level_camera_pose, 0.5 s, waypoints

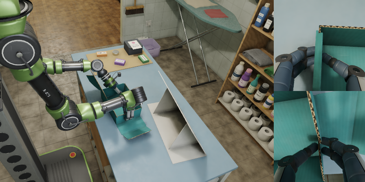R -5 981 817, -11 99 -5, 42 0 -91, 3, tips 0 -10 145, 12 10 147, -12 10 146. L -57 1001 1046, 47 84 26, 44 4 -90, 4, tips 0 10 140, 12 -12 144, -12 -11 144. Base. Camera 1025, 4 69 72, 100 -6 0
R499745454489599495542500409003t500500500i500500500m500500500 L486750511547584526544504410004t500500500i500500500m500500500 B500500500

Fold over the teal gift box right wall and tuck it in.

R507745458500600500543500410043t500480500i500521500m500520500 L485753511546585525543503410000t500481491i500518493m500518492
